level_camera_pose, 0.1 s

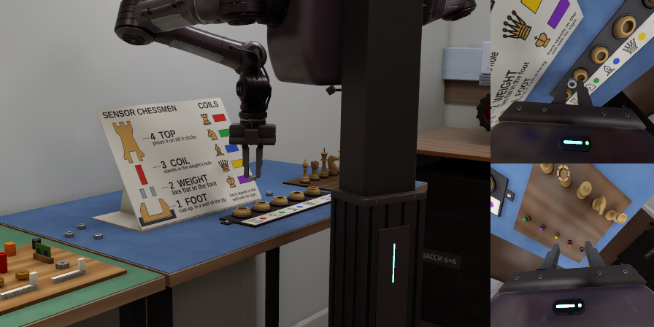R 338 304 2086, 0 100 0, 3 0 100, 50. L 18 337 1727, -1 100 0, 99 0 -11, 18. Base. Camera 429, 0 18 98, 100 0 0
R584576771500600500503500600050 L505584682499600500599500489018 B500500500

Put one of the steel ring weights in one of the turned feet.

R585576771500600500503500600050 L515586690500600500599500489000
